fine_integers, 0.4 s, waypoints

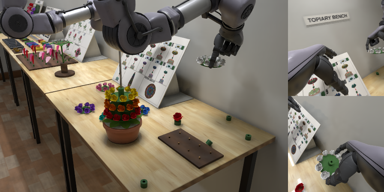R 525 -169 227, -14 22 -96, 88 48 -2, 54, tips 15 0 125, 25 93 126, 5 45 63, -12 42 56, -28 39 52. L 462 115 256, 45 -49 -75, -82 11 -56, 96, tips 15 12 123, 26 -105 124, 5 -106 125, -16 -106 122, -40 -102 103. Base. Camera -151 -764 468, 50 77 -39, 84 -55 0
52460,-16904,22742,-14773,-24942,-1717,5436,1498,-41,12452,2470,9305,12589,500,4486,6263,-1170,4220,5626,-2759,3948,5161,46176,11517,25642,-17422,22916,-10908,9600,1505,1204,12307,2592,-10547,12442,500,-10624,12529,-1612,-10634,12168,-3973,-10205,10317,0,0,0

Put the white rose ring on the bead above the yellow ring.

49397,-15605,35563,-14525,-25040,-1688,3970,1498,864,12553,2396,8460,12641,500,4488,6255,-1170,4320,5526,-2748,4002,5108,46198,11496,25656,-17423,22905,-10907,9600,1500,1194,12310,2591,-10540,12445,500,-10616,12531,-1611,-10632,12169,-3972,-10201,10319,-177,10,0
